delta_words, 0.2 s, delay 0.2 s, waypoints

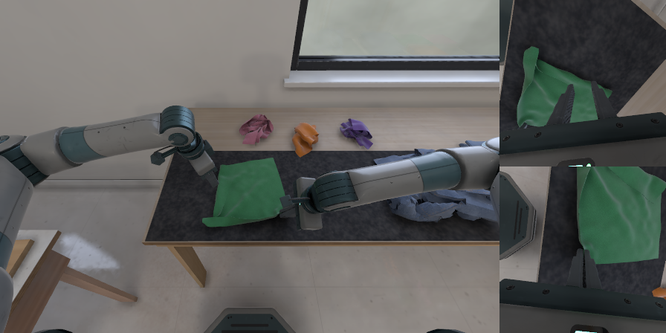R 111 600 323, -26 92 29, 0 -31 95, 2. L -127 539 418, 12 97 20, -58 -9 81, 36. Base. Head 0 49. Camera 628, 0 75 66, 100 0 0

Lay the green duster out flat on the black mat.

R right 0 tipaway 0 close 2 L right 18 up 7 away 39 tipnear 4 ccw 11 tipleft 1 B500500500
